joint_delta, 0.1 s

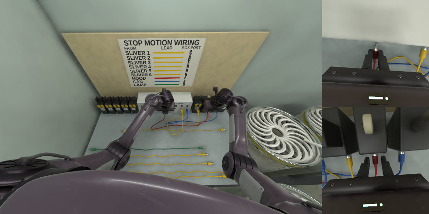R joints 31 6 7 69 -60 -82 41, 626 -232 68, 26 5 -97, 19 -98 0, 28. L joints 23 -1 -20 83 -42 -92 72, 562 62 68, 26 6 -96, 19 -98 0, 13. Torso joints 827. Base. Head 10 52. Camera 130 12 681, 60 11 -79, 17 -98 0

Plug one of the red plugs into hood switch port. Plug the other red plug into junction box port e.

R502495510503492490500500 L501500500498500501500487 B500500500
